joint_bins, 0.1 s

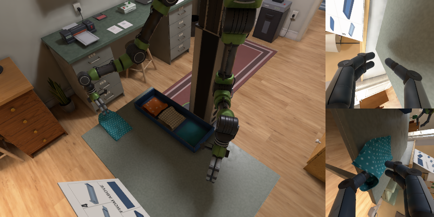R joints 12 32 58 20 -94 -98, 652 -166 46, 5 86 -52, 4 51 86, 21, tips 0 -19 146, 12 20 147, -12 19 147. L joints 37 1 115 5 -91 -12, 534 534 121, 83 37 -42, -38 -17 -91, 22, tips 0 20 146, 12 -19 147, -12 -19 147. Torso joints 623. Base. Camera 848 657 950, -39 -51 -77, -74 67 -7

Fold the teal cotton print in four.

128 128 127 128 129 128 12 128 130 128 128 126 128 128 125 128 128 128 128 128 128 128 46 128 128 128 128 128 128 128 128 128 128 128 128 128
